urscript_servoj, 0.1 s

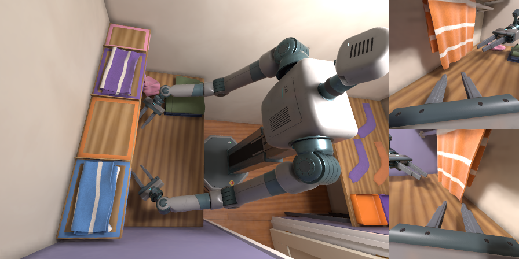R joints 22 9 -11 64 76 -48 -76, 737 -88 102, 57 72 -39, 79 -62 0, 46. L joints 18 13 1 66 79 -56 -77, 715 193 98, 60 -70 -38, -74 -67 8, 46. Torso joints 939. Base. Camera 584 338 1202, -16 -35 -92, -98 -1 17
servoj([0.3760, 0.1565, -0.1880, 1.1198, 1.3259, -0.8292, -1.3313]) # right
rq_move(164) # right
servoj([0.3081, 0.2195, 0.0140, 1.1443, 1.3793, -0.9719, -1.3514]) # left
rq_move(164) # left
set_torso([0.939])
set_base([0.000, 0.000, 0.0000])

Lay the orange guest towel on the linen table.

servoj([0.4067, 0.1488, -0.1966, 1.0717, 1.3139, -0.8266, -1.3322]) # right
servoj([0.3896, 0.2081, -0.0106, 1.0182, 1.3789, -0.9771, -1.4479]) # left
set_base([0.000, 0.000, -0.0005])
